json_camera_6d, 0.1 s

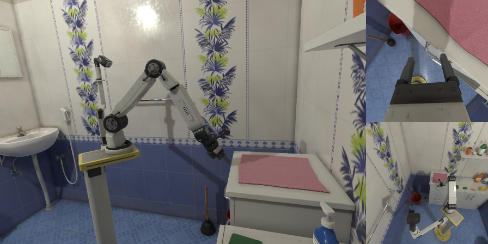R 196 181 987, 60 71 38, 44 10 -89, 55. Camera 625, -7 -97 -22
{"arm": {"position": [0.196, 0.181, 0.987], "rotation": [0.669, -0.697, 0.256, 0.443, 0.099, -0.891], "gripper": 0.055}}

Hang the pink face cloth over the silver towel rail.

{"arm": {"position": [0.199, 0.171, 0.981], "rotation": [0.668, -0.670, 0.325, 0.499, 0.079, -0.863], "gripper": 0.055}}
